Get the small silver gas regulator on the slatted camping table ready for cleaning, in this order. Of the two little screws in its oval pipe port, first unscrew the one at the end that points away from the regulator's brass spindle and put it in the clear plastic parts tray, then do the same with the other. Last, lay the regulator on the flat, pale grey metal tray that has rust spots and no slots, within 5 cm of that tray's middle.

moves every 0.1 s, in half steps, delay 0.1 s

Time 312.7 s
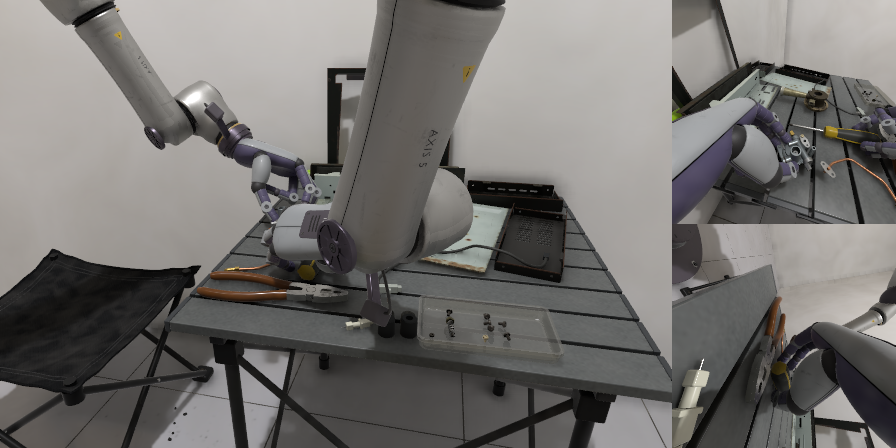C523 R489576384504569572404484521041t512524636i525581638m506582638r489531588 L478574425519579442405500469031t517471636i524427637m506421637r489472570

Li501505499m499517494
Rt505502501i500495500m500496500 Li501504499m499517494
Rt504503501i499494500m500495500 Lt497480494i501504499m499517494
Rt504504501i499494500m500495500 Li501504499m499517494
Rt504505500i499494500m500495500 Li501504499m499517494
Rt504506500i499493500m500495500 Lt497479494i501505499m499517493
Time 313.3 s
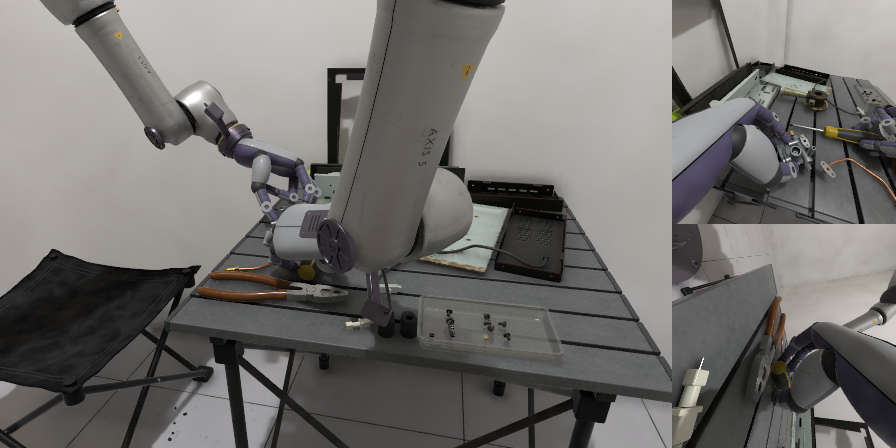C523 R490576384504569572404484521035t513526637i525577638m505577638r489531588 L478574425519579442405500469031t517471636i524427637m505421637r489472570

Rt504506500i499493499m500495500 Li501505499m499517493
R500506500499500501500t503505500i499492499m500495500 Li501505499m499517493
Rt503505500i499491499m500495500 Li501505499m499517494
Rt503505500m500498500 Li501505499m499517494
